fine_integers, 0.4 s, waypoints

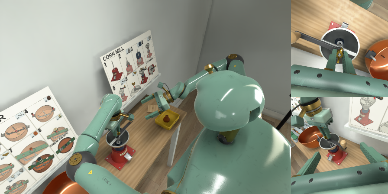R 455 -151 297, 54 70 -47, 79 -61 0, 109. L 503 20 226, 0 0 -100, -29 96 0, 17. Base. Camera 32 344 954, 49 -57 -66, -76 -65 0
45476,-15144,29698,-21193,-10345,-12757,10857,50298,1976,22595,-4570,31079,13,1683,0,0,0

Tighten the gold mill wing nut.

45439,-15161,29713,-21190,-10344,-12763,10857,50270,1906,22548,-1741,31367,17,21,-9,6,2
